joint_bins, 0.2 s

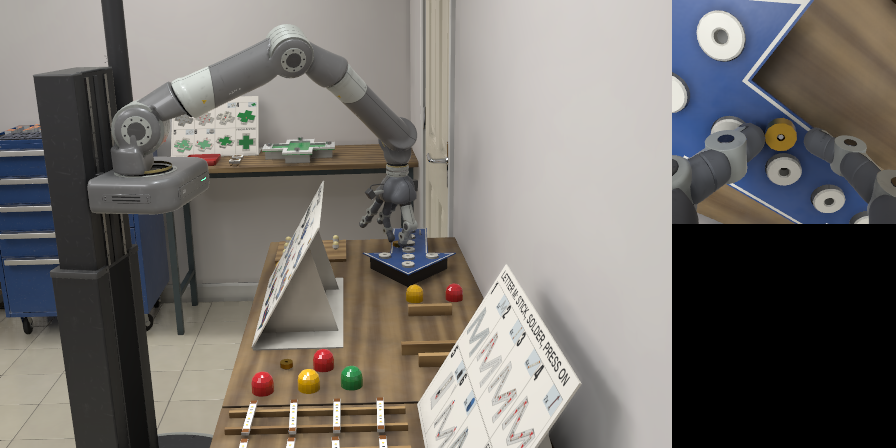R joints -15 60 24 78 -41 55 -101, 618 331 74, -2 2 -100, -68 74 3, 30, tips 0 -27 175, 30 123 159, 0 26 178, -30 122 159. Torso joints 863. Base. Camera 872 -1679 700, -20 94 -28, 98 20 -3

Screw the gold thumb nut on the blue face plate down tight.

133 132 138 126 114 135 68 53 128 128 128 128 128 128 128 128 128 128 128 128 128 128 128 128
